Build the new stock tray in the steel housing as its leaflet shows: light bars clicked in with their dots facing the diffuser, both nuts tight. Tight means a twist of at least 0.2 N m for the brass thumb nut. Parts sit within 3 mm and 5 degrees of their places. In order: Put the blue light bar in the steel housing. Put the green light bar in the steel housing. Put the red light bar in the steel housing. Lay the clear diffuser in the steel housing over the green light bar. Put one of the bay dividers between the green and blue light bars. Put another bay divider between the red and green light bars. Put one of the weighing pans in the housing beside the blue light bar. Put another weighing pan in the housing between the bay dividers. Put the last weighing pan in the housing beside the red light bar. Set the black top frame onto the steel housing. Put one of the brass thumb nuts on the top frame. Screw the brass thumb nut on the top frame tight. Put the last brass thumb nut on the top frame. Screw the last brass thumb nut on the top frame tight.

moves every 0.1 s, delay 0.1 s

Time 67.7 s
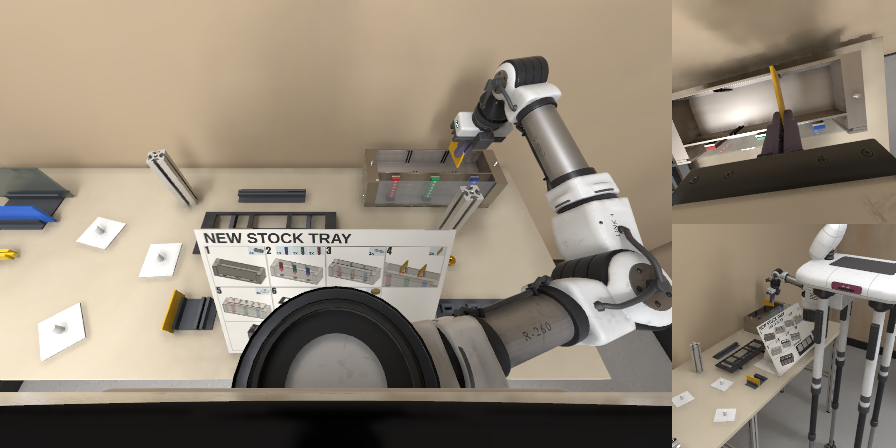C557 R581616380500597526600500498003e587578277 E500557

hold
R500500499
hold
R500502499
R499504500
R499505500
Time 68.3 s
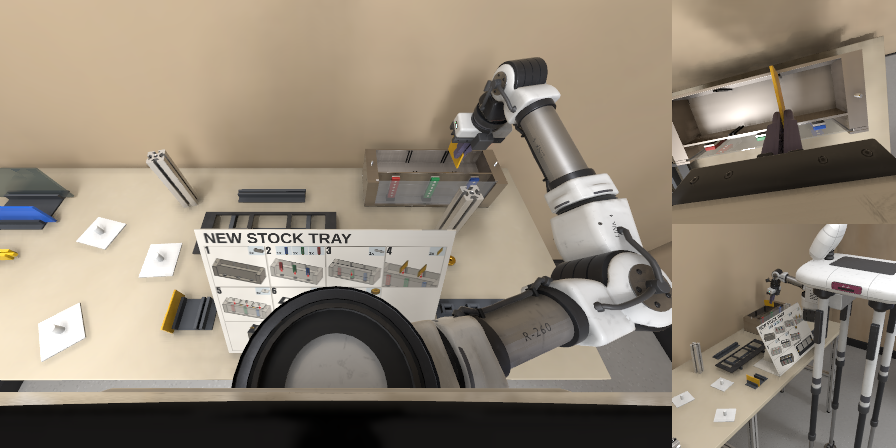C557 R581616380500596526600500498003e587578277 E500557

R500505500
R500504500
R500503501
R500503501502500500500
R500503501503500500500
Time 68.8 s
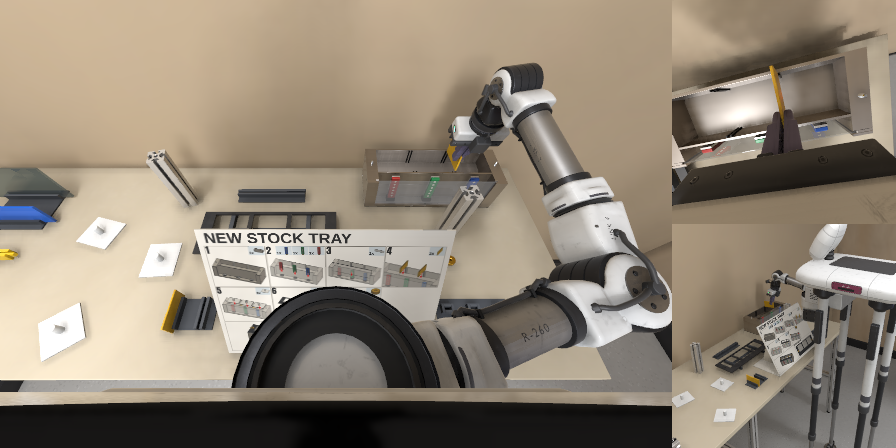C557 R581619380500597526600500498003e586580277 E500557

R500503500504500500500
R500503500505500500500
R500504500505499500500
R500504500504500500500
R499504500503500500500
